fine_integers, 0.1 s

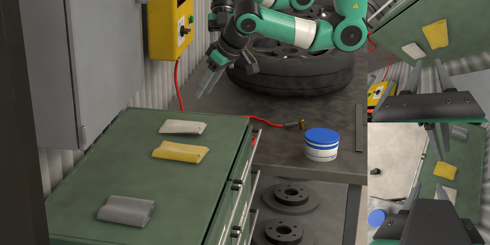R 274 2 1151, 8 58 -81, 99 -14 0, 40. L 336 121 1121, 40 -33 -86, 63 78 0, 36. Base. Camera 463 1582 1693, -5 -91 -41, -100 6 -2
27437,219,115146,-20055,-17451,-6505,4000,33581,12109,112094,8761,24710,-2455,3600,0,0,0

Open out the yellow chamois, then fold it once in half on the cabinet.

27436,219,112546,-20063,-17446,-6514,4000,33581,12108,109494,8761,24707,-2449,3600,-17,29,-4
